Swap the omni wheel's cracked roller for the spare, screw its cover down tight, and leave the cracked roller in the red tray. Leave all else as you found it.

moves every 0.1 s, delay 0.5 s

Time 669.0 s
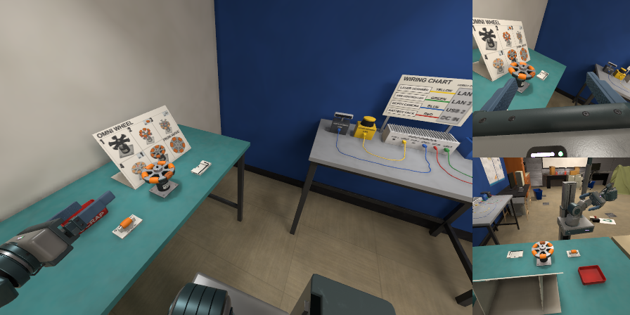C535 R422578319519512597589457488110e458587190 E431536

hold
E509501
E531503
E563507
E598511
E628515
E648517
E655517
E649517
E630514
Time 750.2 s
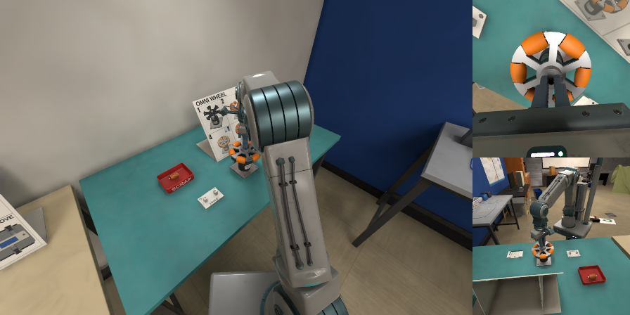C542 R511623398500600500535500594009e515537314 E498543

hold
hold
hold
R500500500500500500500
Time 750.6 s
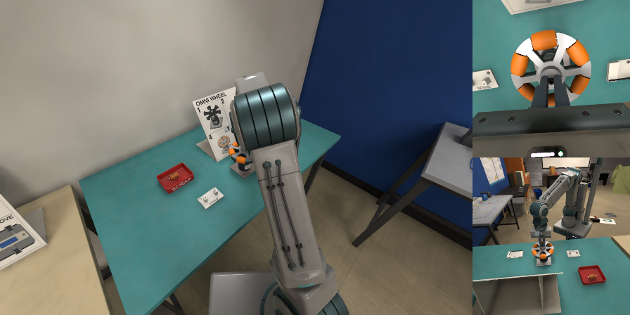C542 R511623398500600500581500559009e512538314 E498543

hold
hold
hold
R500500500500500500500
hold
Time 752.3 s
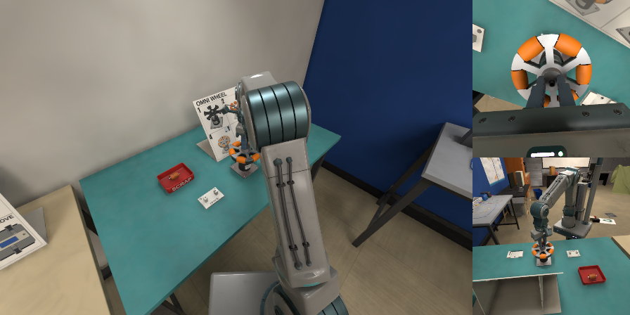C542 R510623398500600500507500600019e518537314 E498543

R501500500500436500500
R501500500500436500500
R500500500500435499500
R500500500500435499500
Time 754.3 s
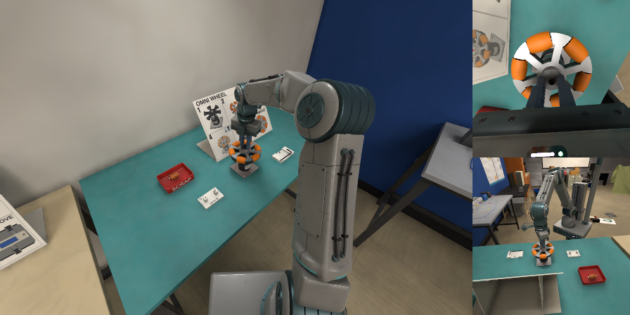C542 R510623398500600500593500464009e542538320 E498543

R500500500500565500500
R500500500500565501500
R500500500500564501500
R499500500500564501500
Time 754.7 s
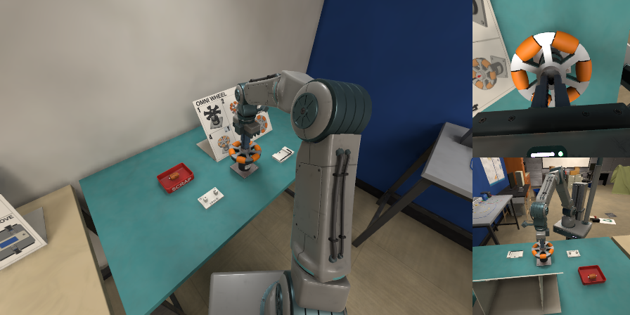C542 R510623398500600500544500410009e537537318 E498543

R499500500500565500500
R499500500500565501500
R499500500500565501500
R499500499500564501500
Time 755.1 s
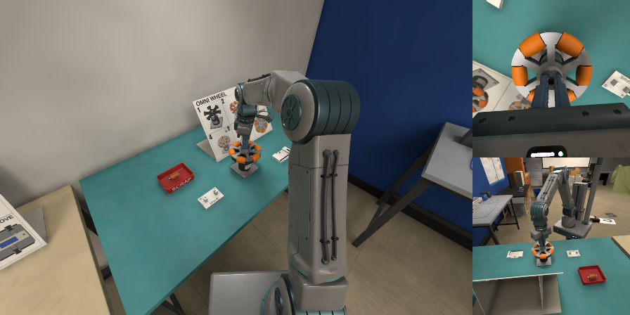C542 R511623398500600500457500410009e532536317 E498543

R499500499500564501500
R499500499500564501500
R499500499500565501500
R499500499500565501500
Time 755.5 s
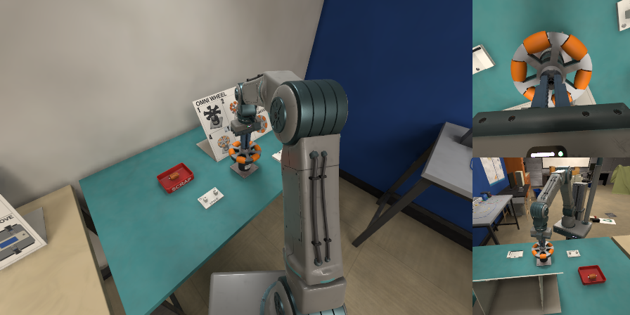C542 R511623398500600500403500478009e527536316 E498543

R499500500500565501500
R499500500500564501500
R499500500500564501500
R498500500500564501500
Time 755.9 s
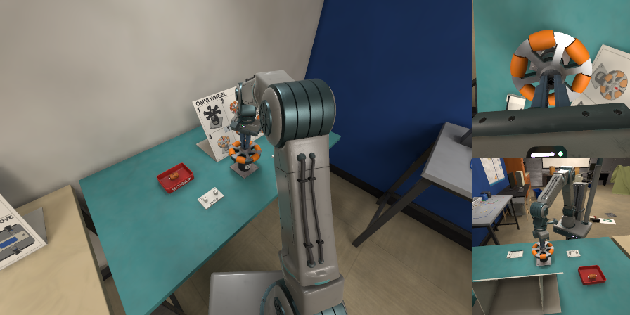C543 R511623398500600500421500562009e522536315 E498543

R498501500500565501500
R498501500500562501500
R498501500500542500500
R498501500500518500500
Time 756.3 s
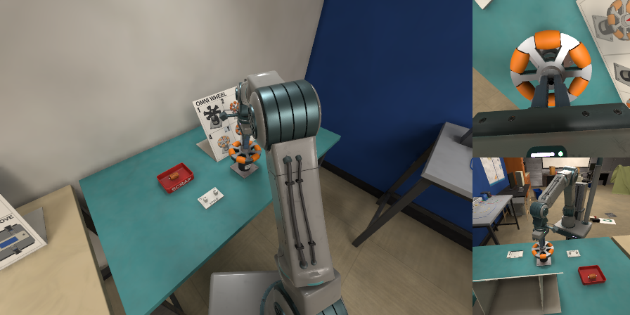C542 R511623398500600500500500600009e517537314 E498543

hold
hold
R500500500500500500500
hold
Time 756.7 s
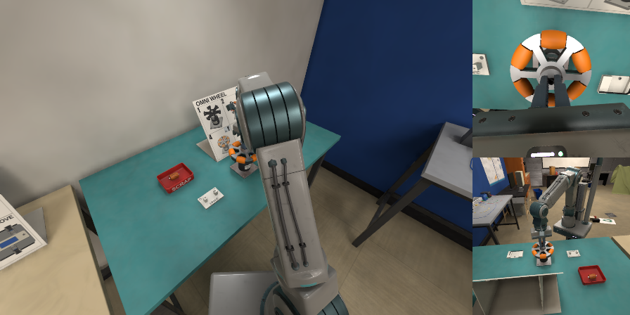C542 R511623398500600500576500565009e512538314 E498543

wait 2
R499500500500474500514
R498500500500449500509
R498500500500436500500
R500500500500436500500
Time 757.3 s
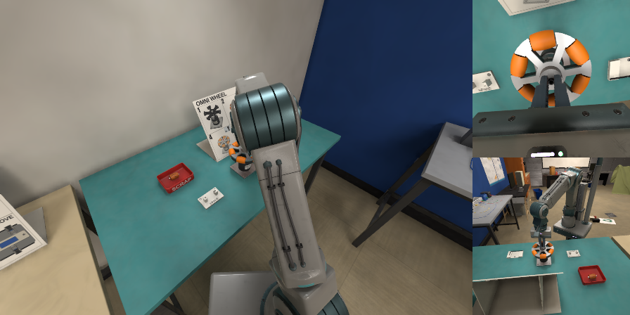C542 R511623398501600500581500559009e512538314 E498543

R501500500500435500500
R501500500500435500500
R501500500500435499500
R500500500500436499500
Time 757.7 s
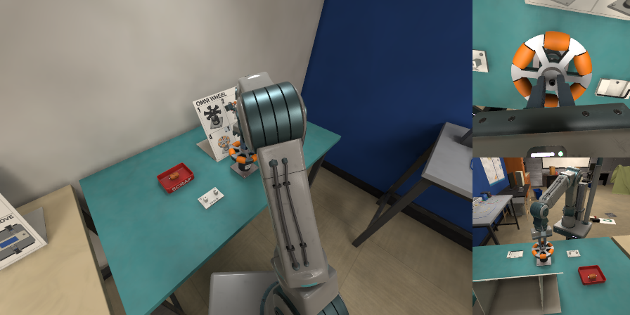C542 R510623398500600500538500592018e516537314 E498543

R500500500500436499500
R500500500500435500500
R501500500500435500500
R501500500500435499500
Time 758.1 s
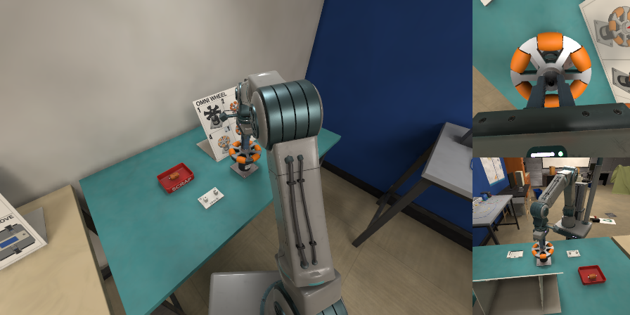C542 R510623398500600500451500587018e521536315 E498543

R500500501500436499500
R500500500500436499500
R500500500500436500500
R501500500500435500500
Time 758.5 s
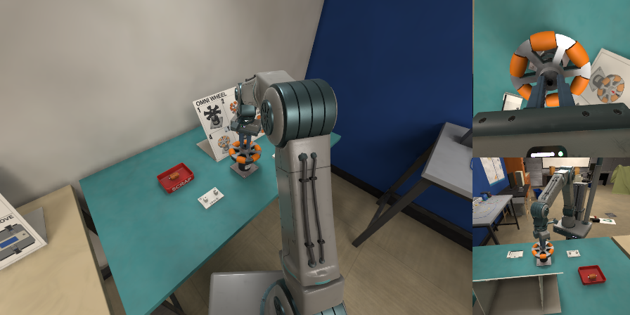C542 R510623398500600500401500516018e526536316 E498543

R500500500500435499500
R500500500500435499500
R500500500500435499500
R501500500500436499500
